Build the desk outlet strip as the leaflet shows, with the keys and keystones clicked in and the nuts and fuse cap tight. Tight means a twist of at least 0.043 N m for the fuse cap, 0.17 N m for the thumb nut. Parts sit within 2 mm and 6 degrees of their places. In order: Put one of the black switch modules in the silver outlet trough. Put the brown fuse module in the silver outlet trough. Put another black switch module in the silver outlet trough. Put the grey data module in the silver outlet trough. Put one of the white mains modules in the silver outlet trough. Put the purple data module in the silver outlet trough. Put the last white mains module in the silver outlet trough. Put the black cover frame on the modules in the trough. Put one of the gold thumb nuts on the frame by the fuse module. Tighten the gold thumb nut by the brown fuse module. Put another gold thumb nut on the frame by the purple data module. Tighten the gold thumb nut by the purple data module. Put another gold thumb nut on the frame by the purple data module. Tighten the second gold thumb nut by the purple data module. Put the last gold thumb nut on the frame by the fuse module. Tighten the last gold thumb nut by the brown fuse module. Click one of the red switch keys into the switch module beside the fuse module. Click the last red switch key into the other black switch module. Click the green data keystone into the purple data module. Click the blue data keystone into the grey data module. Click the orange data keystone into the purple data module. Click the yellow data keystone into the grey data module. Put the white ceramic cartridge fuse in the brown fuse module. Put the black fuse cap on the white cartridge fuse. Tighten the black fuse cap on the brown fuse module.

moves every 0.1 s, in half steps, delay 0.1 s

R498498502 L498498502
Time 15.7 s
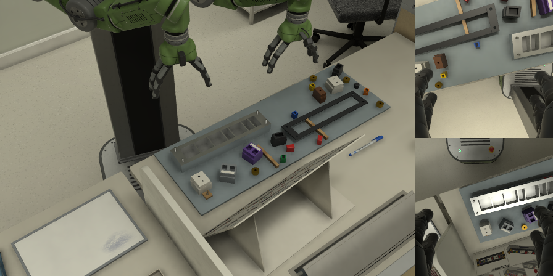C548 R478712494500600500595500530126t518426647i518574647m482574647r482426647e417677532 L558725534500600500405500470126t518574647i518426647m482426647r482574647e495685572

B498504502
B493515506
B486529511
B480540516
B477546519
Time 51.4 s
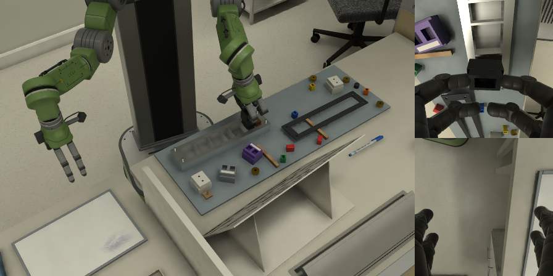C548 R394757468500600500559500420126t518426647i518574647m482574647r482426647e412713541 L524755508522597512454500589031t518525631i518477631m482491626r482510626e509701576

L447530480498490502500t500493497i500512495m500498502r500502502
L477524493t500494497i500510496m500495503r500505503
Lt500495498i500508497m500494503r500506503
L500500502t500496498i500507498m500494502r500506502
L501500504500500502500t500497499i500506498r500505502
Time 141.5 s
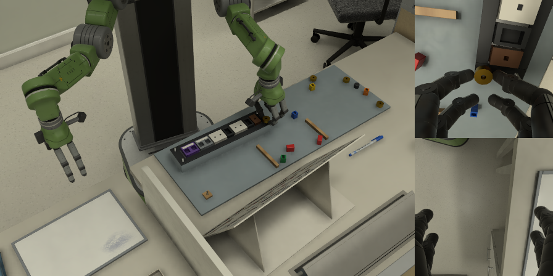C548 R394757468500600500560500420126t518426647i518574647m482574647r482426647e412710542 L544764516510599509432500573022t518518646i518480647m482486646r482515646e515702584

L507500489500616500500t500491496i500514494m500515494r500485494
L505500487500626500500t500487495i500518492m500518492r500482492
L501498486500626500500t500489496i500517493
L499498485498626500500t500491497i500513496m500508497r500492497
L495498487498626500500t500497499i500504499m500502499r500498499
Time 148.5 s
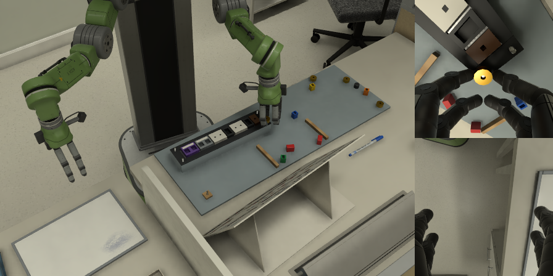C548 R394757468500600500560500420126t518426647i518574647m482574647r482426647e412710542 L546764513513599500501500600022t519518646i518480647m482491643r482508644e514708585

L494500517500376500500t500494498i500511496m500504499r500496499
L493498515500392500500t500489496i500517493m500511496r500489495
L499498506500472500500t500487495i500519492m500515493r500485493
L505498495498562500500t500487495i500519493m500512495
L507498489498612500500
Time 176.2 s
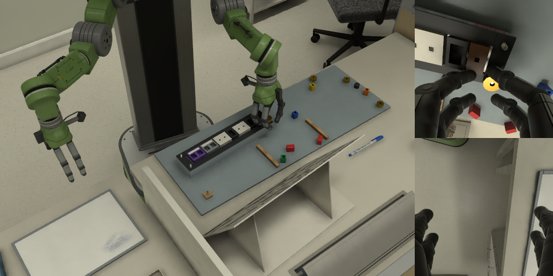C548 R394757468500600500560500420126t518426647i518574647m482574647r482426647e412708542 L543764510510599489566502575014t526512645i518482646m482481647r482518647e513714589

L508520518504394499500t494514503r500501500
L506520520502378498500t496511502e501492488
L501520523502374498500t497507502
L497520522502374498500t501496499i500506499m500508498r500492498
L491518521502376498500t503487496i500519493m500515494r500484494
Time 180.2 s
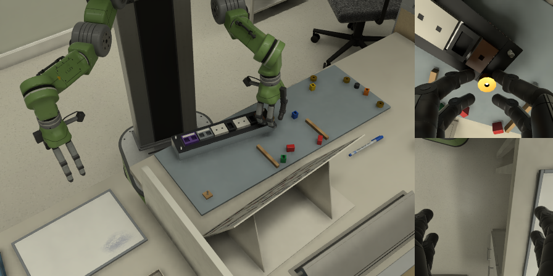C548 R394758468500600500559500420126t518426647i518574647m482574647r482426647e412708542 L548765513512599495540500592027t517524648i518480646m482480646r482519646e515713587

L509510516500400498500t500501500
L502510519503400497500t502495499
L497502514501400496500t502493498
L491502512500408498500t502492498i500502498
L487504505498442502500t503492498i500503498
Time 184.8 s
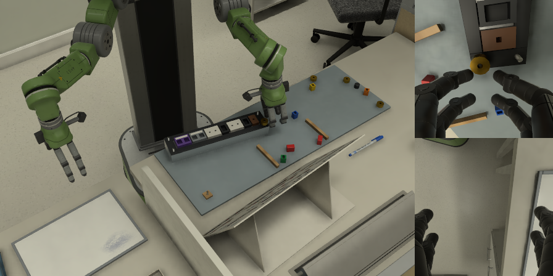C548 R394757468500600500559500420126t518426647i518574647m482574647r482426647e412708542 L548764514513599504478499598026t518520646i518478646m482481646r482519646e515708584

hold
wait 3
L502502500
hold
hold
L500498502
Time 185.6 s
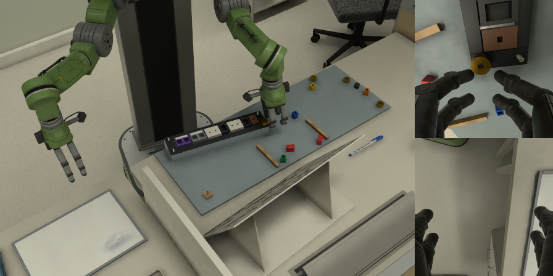C548 R394757468500600500560500420126t518426647i518574647m482574647r482426647e412708542 L548765514513599504478499598025t518520646i518479646m482480646r482520646e515708584

hold
L496498501498498500500t500499500i500501500m500501500r500499500
L484496498498482500500t500496499i500505499m500505499r500494499
L471494493498464500500t500499500i500501500m500501500r500499500
L476494497498456500500t500496499i500506499m500506498r500494498
L487496501498456500500t500502501i500499501m500498501r500502501
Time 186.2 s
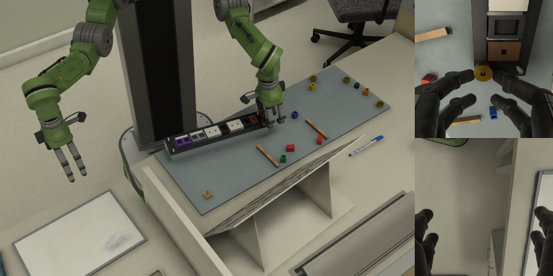C548 R394757468500600500560500420126t518426647i518574647m482574647r482426647e412708542 L544764512513599505459500591022t518518646i518481646m482482646r482517646e514706583

L497500505500472500500
L499500504500488500500
hold
Lr500501500
Lt500497500i500504500m500503500r500497500
Lt500495500i500506500m500505500r500494500
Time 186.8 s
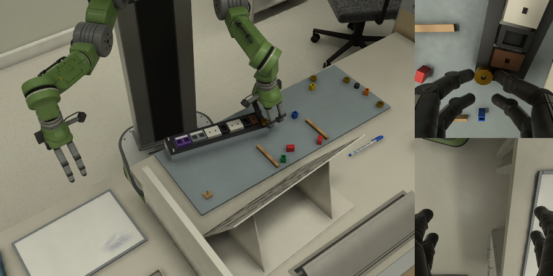C548 R394757468500600500559500420126t518426647i518574647m482574647r482426647e412708542 L543764513512599507448500585023t518519647i518480647m482481647r482519647e515705583

L500498502t500495500i500501500m500505500
Lt500500499m500506500r500494500
L502500502500502500500t500493497i500511496m500508497r500492497
L502500500500510500500t500481491i500530486m500524487r500476487
L502498498500520500500t500470484i500544474m500536475r500464475
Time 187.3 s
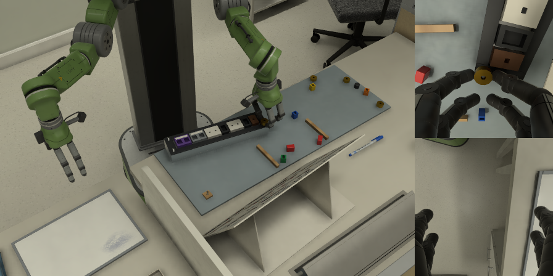C548 R394757468500600500560500420126t518426647i518574647m482574647r482426647e412708542 L543764513512599507449500586020t518517646i518481647m482490645r482510646e514705583

L502498498500524500500t500467481i500546469m500534475r500466474
L502498500500524500500i500545470r500468476
L504498501500524500500m500532477r500468477
L506498501500526500500i500543471
L508498502500526500500
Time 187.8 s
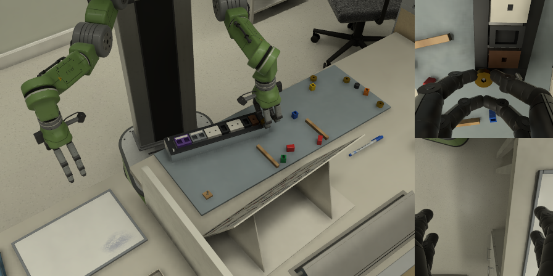C548 R394758468500600500559500420126t518426647i518574647m482574647r482426647e412708542 L543764512513599504469500595014t519514646i518485646m482495642r482504642e514707583

L508498502500526500500
L508498500500526500500
L508498500500524500500
L508496502498516498500
hold
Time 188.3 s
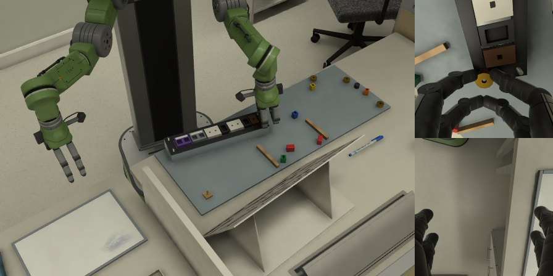C548 R394758468500600500559500420126t518426647i518574647m482574647r482426647e412708542 L543764511514599502488500599000t519505642i518493644m482497641r482503642e514708584

Lt500479487i500535474m500531478r500469477
L506494501500500500500t500484491i500531479m500527482r500472481
hold
L504494501r500472481
L506494501i500529480m500527483r500472482
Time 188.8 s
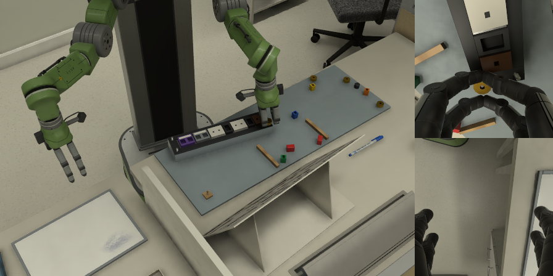C548 R394758468500600500560500420126t518426647i518574647m482574647r482426647e412708542 L543764511514599502489500599000t518504641i518493644m482495642r482504643e514708584

L518490502t501491495i500521487m500519489r500481488
L528488502498498500500t501505502i500503498m500501500r500499499
L526488502t501514505i500489502m500487504r500513503
L512490501498494500500t501516505i500486502m500485504r500514503
L503490503498476500500t501516505i500485502
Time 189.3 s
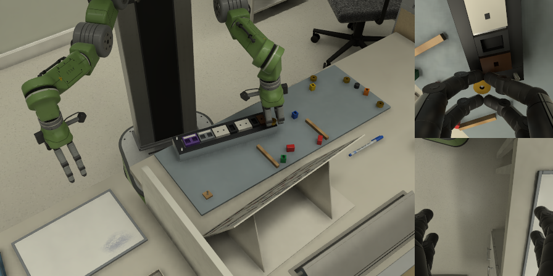C548 R394757468500600500560500420126t518426647i518574647m482574647r482426647e412708542 L547763511514599501488500599012t518515645i518486646m482487646r482513645e515708584

L500498508500456500500t501507501
L498500510500444500500t500501500i500498500m500498500
L498500508500444500500i500501500
L497500505498464502500t500498500i500502500
Lt501497500i500503500
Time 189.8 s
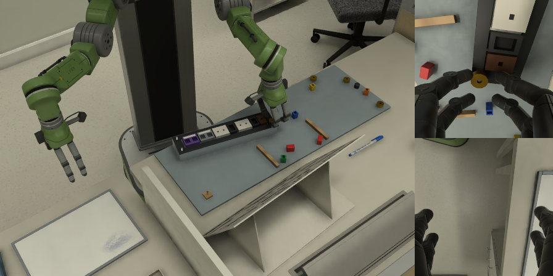C548 R395757468500600500560500420126t518426647i518574647m482574647r482426647e412708542 L547763513513599507451501587028t517522647i518478647m482481646r482519646e515705582

hold
L494500499500498500500t502497499i500504499
Lt502497499i500505499
Lt503497499
Lt502495499i500503499m500502500r500498500
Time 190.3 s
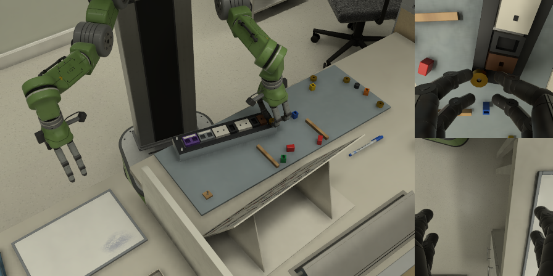C548 R394757468500600500560500420126t518426647i518574647m482574647r482426647e412708542 L547763513513599507449501586026t517520647i518478647m482481646r482519646e515705582

Lt502494499i500501499m500505500r500496500
hold
Lt501495500i500501500m500505500r500496500
Lt501495500i500501500m500505500r500496500
Lt501494500i500501500r500496500
Lt501496498i500506498m500504498r500496498
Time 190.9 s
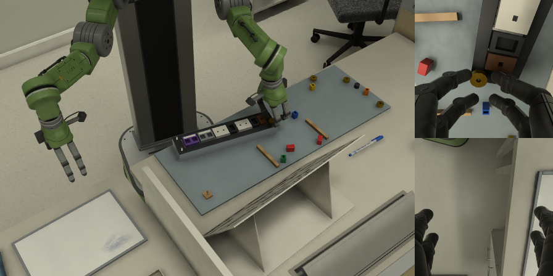C548 R394757468500600500559500420126t518426647i518574647m482574647r482426647e412708542 L547763513513599507449500586022t517515647i518477647m482487647r482514646e515704582

Lt501487494i500521492m500517491r500483492
Lt502478487i500536482m500531481r500469481
Lt501473483i500544473m500536474r500464474
L495500503500502500500t501478486i500540475m500532477r500468477
L499502506500512500500i500536478
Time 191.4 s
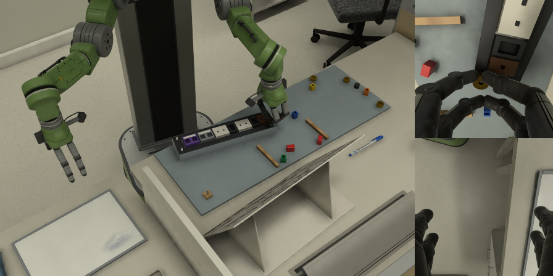C548 R394758468500600500559500420126t518426647i518574647m482574647r482426647e412708542 L547763512513599506449501586003t518504642i518486644m482496642r482506643e515704582

L501502504500520500500t500481487i500537477r500468477
L502502502502524500500i500537476m500532477
L500502502502526500500
L502502502502528500500t499480487i500537476m500534476r500466476
L503502503500526500500t500484490i500531480m500533477r500466477
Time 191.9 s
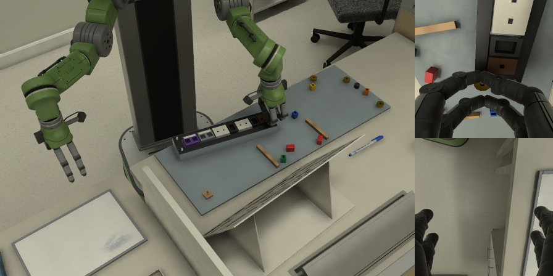C548 R394758468500600500559500420126t518426647i518574647m482574647r482426647e412708542 L546763512513599504465501593000t518500640i518491642m482496642r482506642e515706583

L503502503500526500500t500511507i500492504m500493504r500505504
L503502503502526500500t500504503i500505499m500505498r500494498
Re500498498 L504500501502526500500t500493497i500520491m500520489r500479489e500514500
L504500501500524500500t500503502i500502500m500502499r500497499
L502500500500516498500t499501501i500503499m500505498r500495498
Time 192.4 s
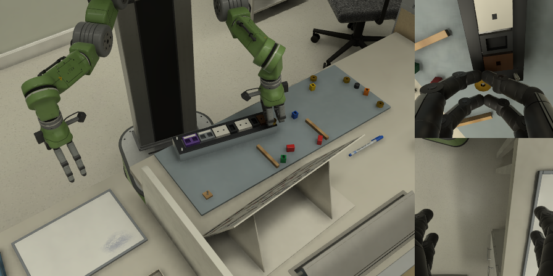C548 R394758468500600500559500420126t518426647i518574647m482574647r482426647e412708542 L547763511513599501486501599000t519504643i518492643m482495644r482506644e515708584

Lt499500501i500504499r500493498
Lt499498500i500507498m500508497r500491497
Lt500508504i500498502m500495502r500504502
L507504506t499513504i500495502m500492502r500508502
L519508506t499521504i500489502m500487502r500513502
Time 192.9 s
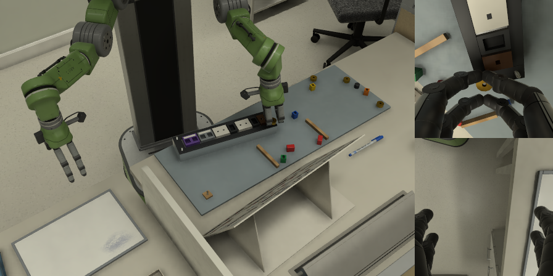C548 R394757468500600500559500420126t518426647i518574647m482574647r482426647e412708542 L547763511514599501490501599000t519505644i518491645m482493645r482507646e515708583

L530512511t499523504r500511501
L530512513502500500500t498524504r500507500
L524512514502498498500t498524505
L517512516502478498500t498524506
L514510522503458497500t498524506
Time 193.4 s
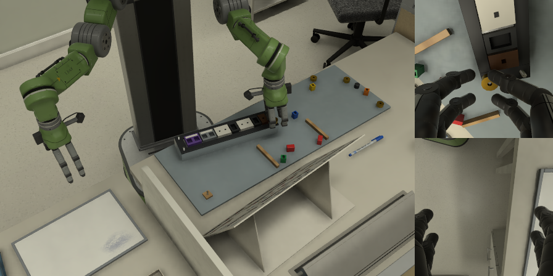C548 R393758468500600500559500420126t518426647i518574647m482574647r482426647e412708542 L549763510513599500487501599017t520513643i518481647m482481647r482519647e516708582

L509512523502446498500t497523506
L498500510500446498500t499496500
L495500505500464498500t500490499
Lt501487498
Lt501489498
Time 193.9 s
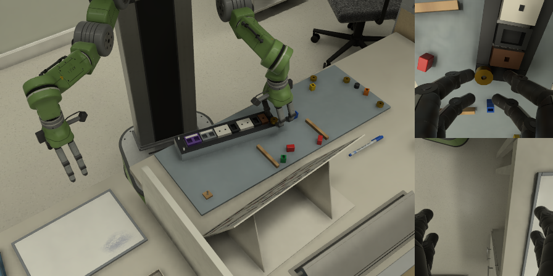C548 R395757468500600500560500420126t518426647i518574647m482574647r482426647e412708542 L551764514512599507451500587034t518530648i518480647m482481647r482519647e517706582

L500500502500500500500t500492499
Lt500496500
Lt500499500
Lt500497500i500504500m500504500r500497500
Lt500494500i500506500m500506500r500495500
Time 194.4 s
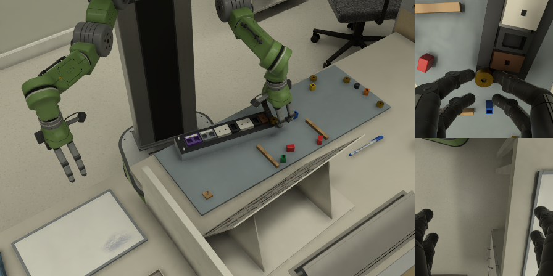C548 R394757468500600500560500420126t518426647i518574647m482574647r482426647e412708542 L550764514512599507450500586022t518518647i518480647m482481647r482519647e516706582

Lr500495500
Lt500500499i500501500m500506500r500495500
L500500502500502500500t500496498i500504498m500502499r500498499
L502500500500510500500t500485493i500522490m500518491r500483492
L502500498500518500500t500473487i500537479m500532480r500468481
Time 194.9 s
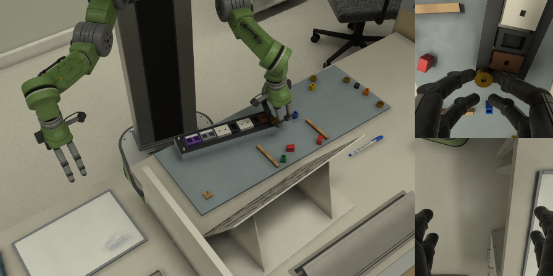C548 R394757468500600500559500420126t518426647i518574647m482574647r482426647e412708542 L550764513512599507451500587018t518517647i518482647m482488646r482513646e516706582

L502498498498524500500t500472486i500538478m500531480r500469481
L502498498498524500500t500472485i500537478m500526483
L504498501500524500500t500469483i500540475m500529480r500471480
L506498499500526500500t499468480i500543470m500532476r500467476
L506498499500526500500t499469481
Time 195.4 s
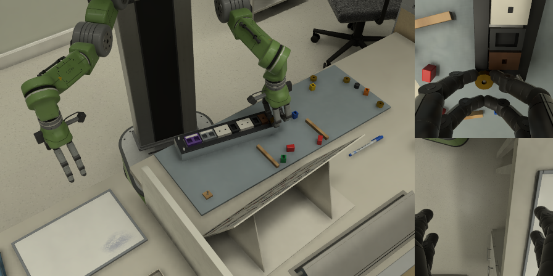C548 R394757468500600500559500420126t518426647i518574647m482574647r482426647e412708542 L550764513513599504467500595012t519513646i518485646m482496642r482506643e516707582

L506498499500524500500i500543471m500532477
L510498500500524498500i500538474r500468477
L509498498498522500500t501475485i500536475m500531477
L508498500498514500500
hold
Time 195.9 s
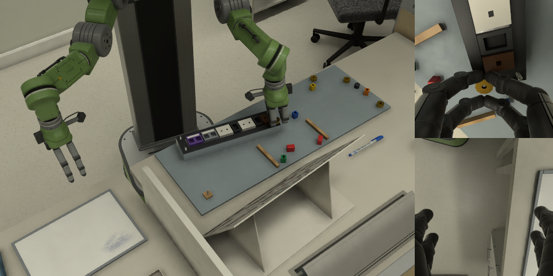C548 R394757468500600500559500420126t518426647i518574647m482574647r482426647e412708542 L550765512513599502489500599000t518508643i518493644m482496642r482506642e516708583

L508498502500500498500t500476486i500534476m500531478r500469478
hold
Re500490500 Lt500479489i499530480m500527482r500473482e500488500
L504496501498500500500t500483491i499526484m500522486r500477486
L500494502498500502500t500486493i499522487m500519489r500481489
